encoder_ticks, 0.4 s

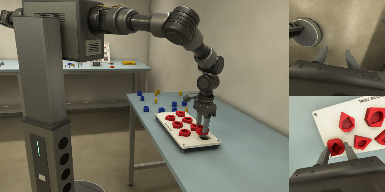R joints 86 112 -123 93 -53 0 -61, 117 -712 939, -1 0 -100, 75 66 0, 46. L joints 89 78 -109 122 -73 -10 75, 344 479 1006, 0 0 -100, 84 54 0, 56. Torso joints 889. Base. Camera -783 -839 1357, 86 40 -31, 43 -90 4
3029,3319,645,3101,1440,2046,1355,46,3065,2935,805,3431,1215,1930,2898,56,889,0,0,2048

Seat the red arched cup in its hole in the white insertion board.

3029,3314,634,3099,1451,2046,1361,43,3066,2936,806,3432,1213,1931,2899,56,887,0,0,2048
